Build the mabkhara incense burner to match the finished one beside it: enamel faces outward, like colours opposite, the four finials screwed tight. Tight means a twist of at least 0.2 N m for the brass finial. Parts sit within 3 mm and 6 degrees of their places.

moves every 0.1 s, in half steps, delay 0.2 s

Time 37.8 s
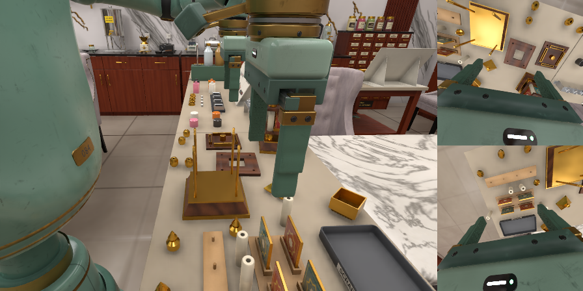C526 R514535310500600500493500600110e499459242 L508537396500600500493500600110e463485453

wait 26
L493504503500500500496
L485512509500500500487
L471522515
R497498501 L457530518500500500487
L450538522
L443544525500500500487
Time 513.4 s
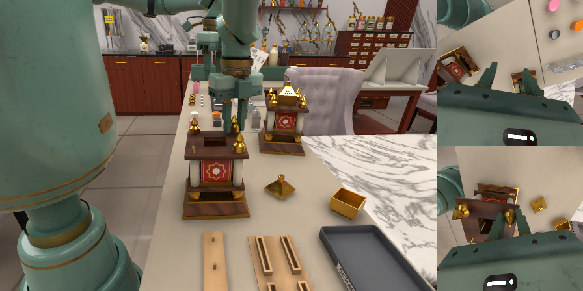C526 R510555382500600500596499527025e499470317 L497536442500600499552501585054e441482488

R499498497500578500500
R499498497502578501500
R499498497502580501500
R501498498500578500500
R501498498500578500500
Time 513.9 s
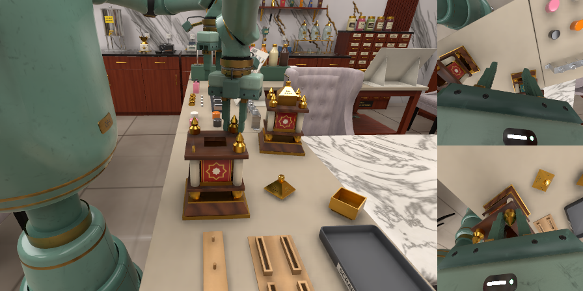C526 R510555382500600501589500454025e500472316 L497536442500600499552501585054e441482488

R501498498500578500500
R499498497500578500500
R499498497500576500500
R499498497500578500500
R499498497500578500500
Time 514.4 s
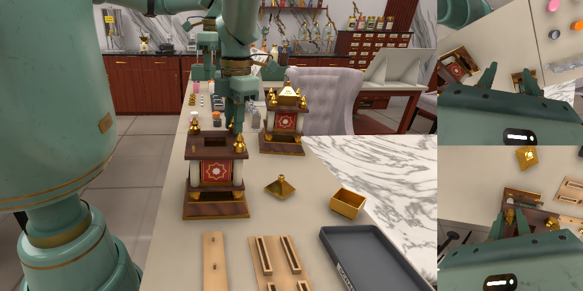C526 R510555382501600500535500406025e500474315 L497536442500600499552501585054e441482488

R499498497500576500500
R499498497502578501500
R499498497502578501500
R499498497500576500500
R499498497500576500500
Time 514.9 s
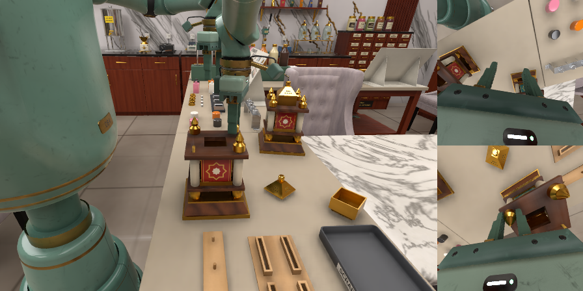C526 R510555382500600500462500408025e500477314 L497536442500600499552501585054e441482488

R499498497500578500500
R499498497500578500500
R499498497500576500500
R499498497500576500500
R499498497500578500500
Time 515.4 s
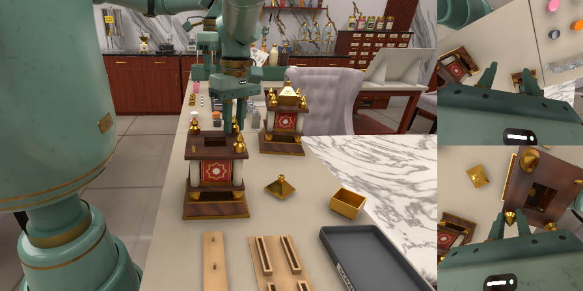C526 R510555382500600500410500457025e500479313 L497536442500600499552501585054e441482488

R499498497500578500500
R499498497500572500500
R499498497500544500500
hold
hold
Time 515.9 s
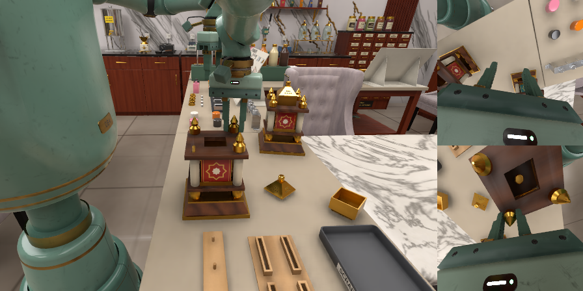C526 R510555382500600500403500525025e500483312 L497536442500600499552501585054e441482488

R498498499500500500514
hold
hold
hold
R500500500
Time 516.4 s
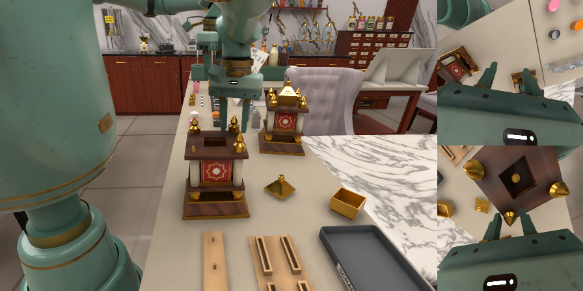C526 R510555382500600500404500528039e500483312 L497536442500600499552501585054e441482488

hold
hold
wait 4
R498500499500486500500
R497500501500462500500
R499498502500444500500
